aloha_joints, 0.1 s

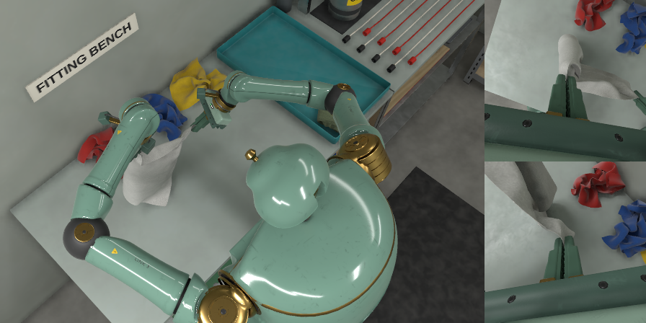R joints 54 43 -53 98 94 -67 -10, 564 -107 1022, 35 58 -74, 91 -40 12, 2. L joints 109 21 -92 91 123 -112 117, 545 118 1171, 27 5 -96, 21 -98 0, 2. Torso joints 400. Base. Camera -127 427 2330, 34 -36 -87, -73 -69 1
[1.897, 0.373, -1.604, 1.583, 2.144, -1.952, 2.047, 0.02, 0.946, 0.746, -0.928, 1.707, 1.637, -1.171, -0.173, 0.02, 0.400, 0.000, 0.000, 0.000]

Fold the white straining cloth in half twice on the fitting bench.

[1.828, 0.442, -1.566, 1.667, 2.060, -1.916, 1.904, 0.00, 1.039, 0.772, -0.959, 1.732, 1.723, -1.315, -0.115, 0.00, 0.400, 0.000, 0.000, 0.000]
